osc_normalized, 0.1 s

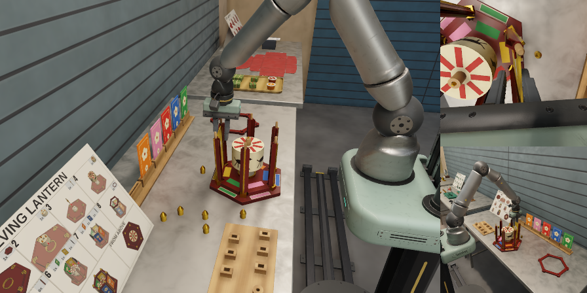R 514 -80 990, 2 0 -100, 100 4 2, 22. Base. Camera 322 841 1514, 18 -84 -52, -98 -21 0

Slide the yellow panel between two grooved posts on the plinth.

[0.002, -0.001, 0.037, 0.000, 0.000, 0.000, 0.60, 0.000, 0.000, 0.000]
